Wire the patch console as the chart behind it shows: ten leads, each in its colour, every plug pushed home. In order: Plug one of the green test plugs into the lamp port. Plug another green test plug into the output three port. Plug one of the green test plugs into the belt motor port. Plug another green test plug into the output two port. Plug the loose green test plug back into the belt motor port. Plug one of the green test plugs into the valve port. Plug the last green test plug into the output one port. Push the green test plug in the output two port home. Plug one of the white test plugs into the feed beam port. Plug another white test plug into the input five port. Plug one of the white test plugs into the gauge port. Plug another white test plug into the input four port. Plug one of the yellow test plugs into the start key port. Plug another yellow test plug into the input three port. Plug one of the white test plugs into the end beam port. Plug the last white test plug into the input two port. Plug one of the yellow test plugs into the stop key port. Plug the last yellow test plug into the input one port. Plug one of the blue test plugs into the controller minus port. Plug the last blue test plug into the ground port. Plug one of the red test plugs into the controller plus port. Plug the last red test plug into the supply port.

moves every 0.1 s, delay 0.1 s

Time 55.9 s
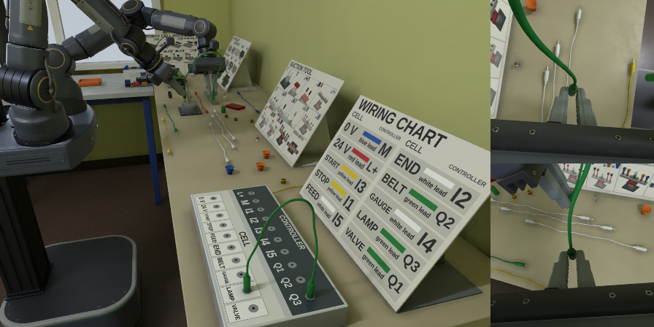C525 R449569549554577535555500416010e369466503 L473574563514589456405498468011e394511621

L508490475486501494500
L506491479489501495500
L504493483491501496500
L502494488493500498500
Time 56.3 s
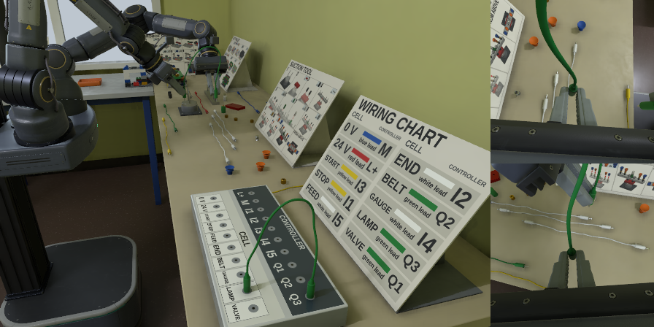C525 R449568549554577535554500416010e368466504 L476570554519579442405500469011e395515623

L500496493495500499500
L500497497498500499500
hold
hold
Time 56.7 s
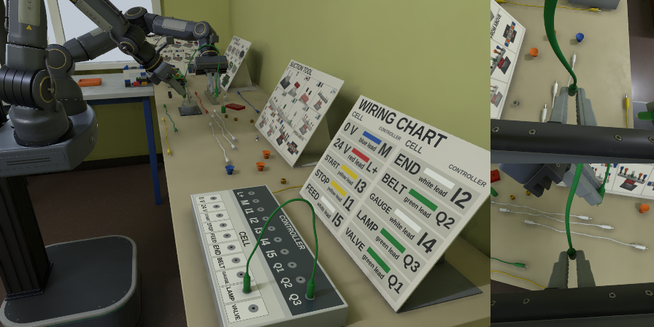C525 R448568549554577535554500416010e369466504 L476569552520576439405500469011e395516624

hold
B500499500
B500494500
B500487500
B500480500
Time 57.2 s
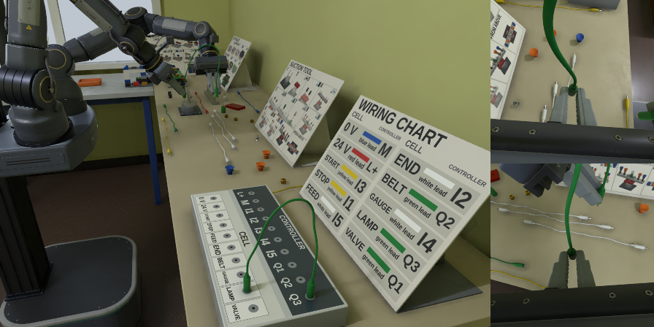C525 R449568547554577535554500416010e369466502 L477569550520576439405500469011e396516621

B500474500
B500466500
B499460500
B499454500
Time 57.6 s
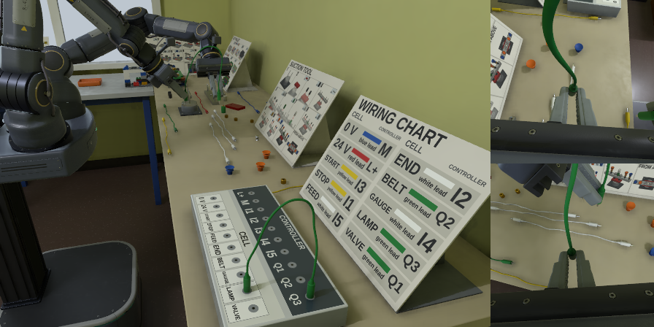C525 R452568536554577535554500416010e372466493 L480569540520576439405500469011e398516613

B499449500
B500445500
B500439500
B500436500
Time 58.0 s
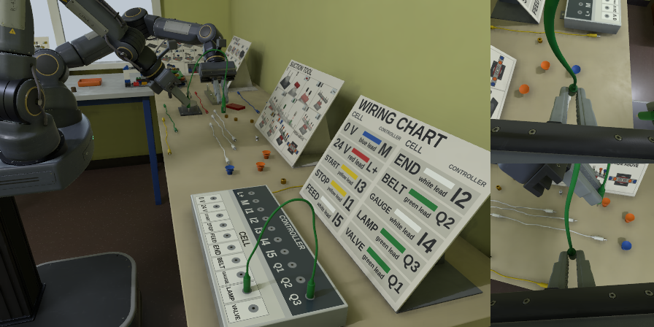C525 R458568515554577535554500416010e377466473 L485569519520576439405500469011e404516593

B499433500
R499499500 B499428500
B499426500
B499426500
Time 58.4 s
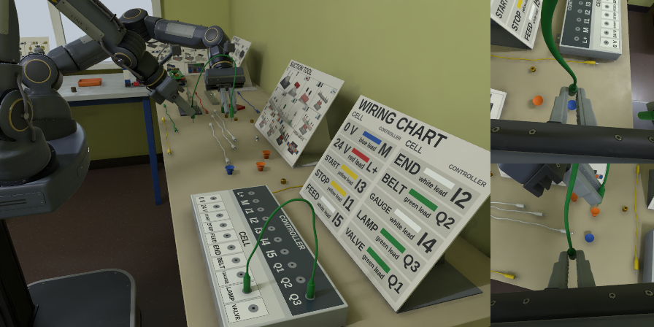C525 R466568484554577535554500416010e386466439 L494569487520577439405500469011e413516559

B499422500
B499424500
L499499499 B500425500
B500425500
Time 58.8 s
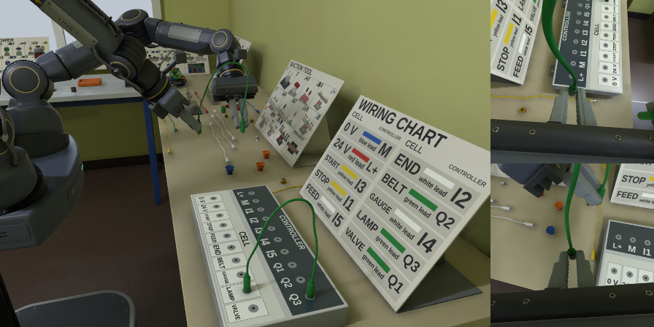C525 R474568454554577535554500416010e394466408 L502569457520577439405500469011e421516528

B499425500
B499427500
B499432500
B500435500
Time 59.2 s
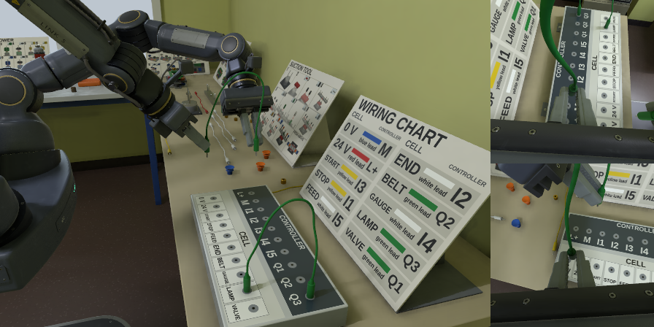C525 R481568427554577535554500416010e400466386 L509569430520577439405500469011e427516506

B500439500
B499444500
B499447500
B499453500
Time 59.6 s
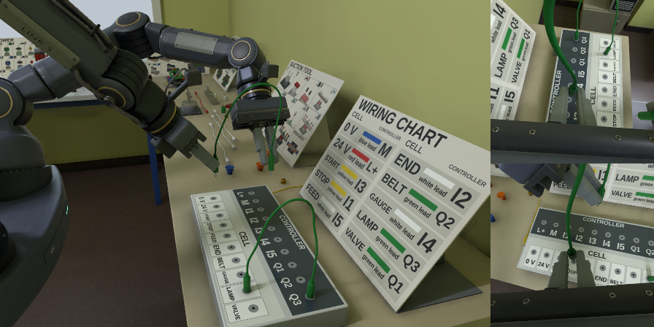C525 R489568401554577535554500416010e409466356 L516569404520577439405500469011e435516476

B500459500
B500465500
B500471500
B500478500
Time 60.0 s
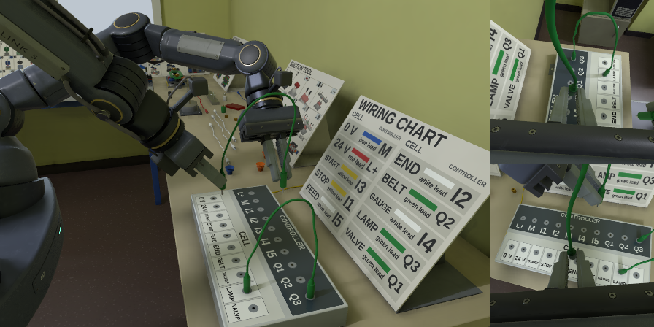C525 R492568388554577535554500416010e412466344 L520569391520577439405500469011e439516464

B500486500
B500492500
hold
hold
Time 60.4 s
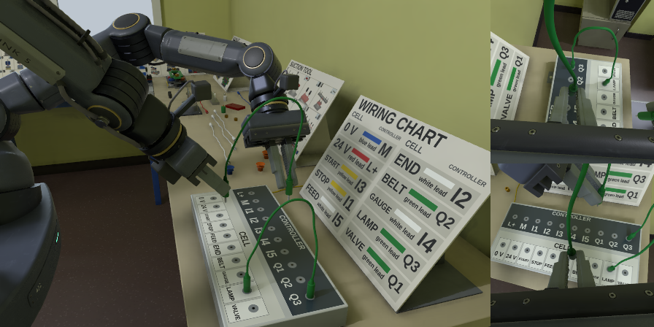C525 R494568383554577535554500416010e414466338 L521569386520577439405500469011e440516457

hold
hold
hold
R499500499
R500503499 L500501498
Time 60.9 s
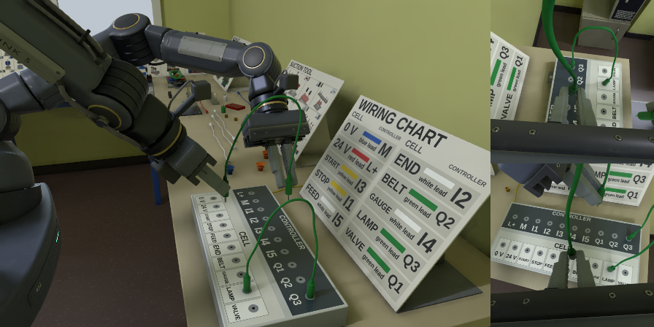C525 R494568383554577535554500416010e414466338 L521569386520577439405500469011e440516458

R501507499 L501505495
R502514498 L502510491
R502520497 L503515488
R503525496501500499500 L504520484
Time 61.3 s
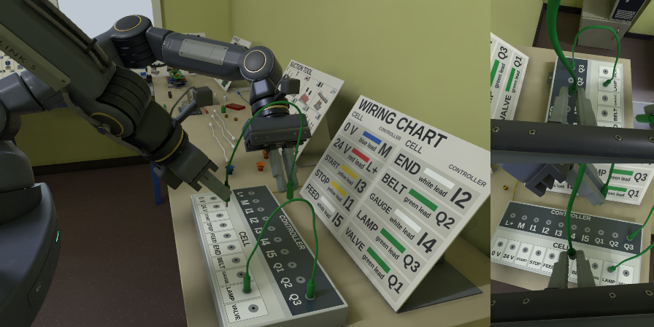C525 R494572383554577535554500416010e419467335 L522571384520577439405500469011e442517456

R504527497 L505524482
R504528497501500499500 L505525481
R502528497501499499500 L505525481
R501523498 L504523483
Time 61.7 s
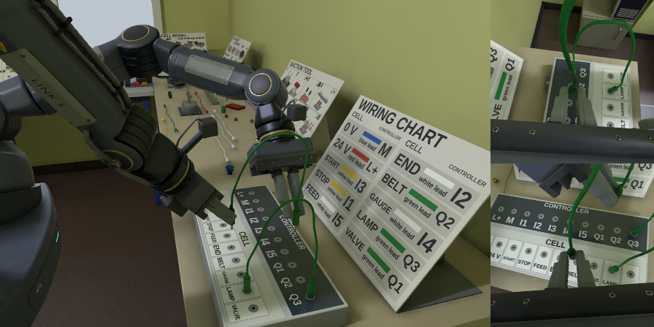C525 R496583381555576535554500416010e438472327 L524581377520577439405500469011e446522452

R501520499501500499500 L503522485
R500517500 L502519489
R500514500 L502517493
R499511500 L501514496
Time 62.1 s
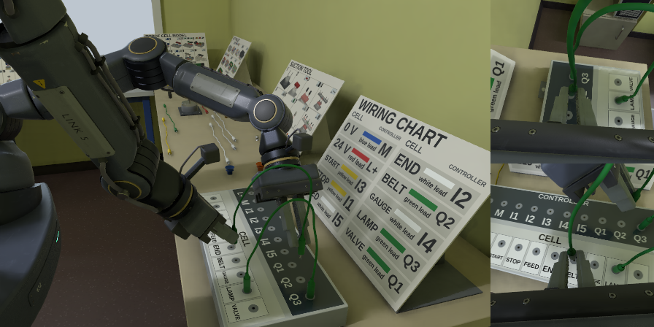C525 R497592381556575536554500416010e449479326 L526590371520577439405500469011e450527447

R499509500 L499512498
R499506500 L499509500
R500504500 L499508500
L499505500
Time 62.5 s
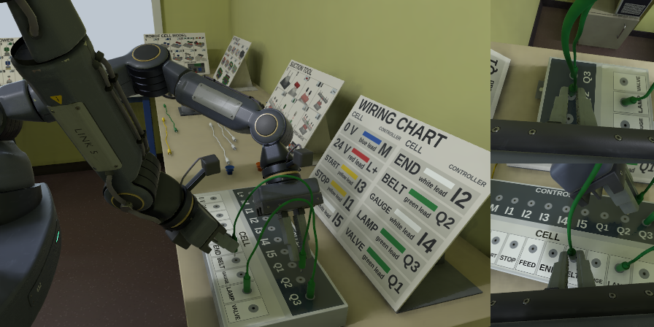C525 R497596381555575536554500416010e453482327 L527596370520577439405500469011e451531446

L498503500
L498501500500501500500
hold
hold
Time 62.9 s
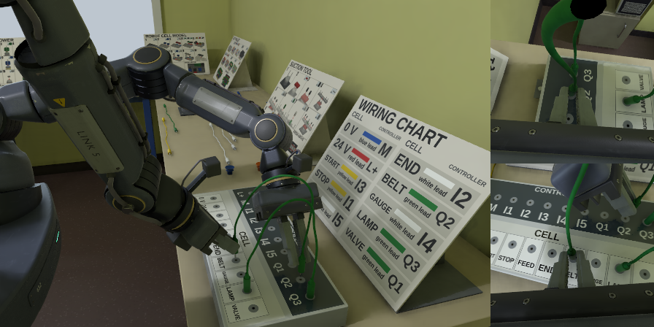C525 R497597381555575536554500416010e454482327 L526598370520577439405500469011e451532446

hold
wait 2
R500500500 L500500500
R500501499 L500501500
R500502499 L499502500
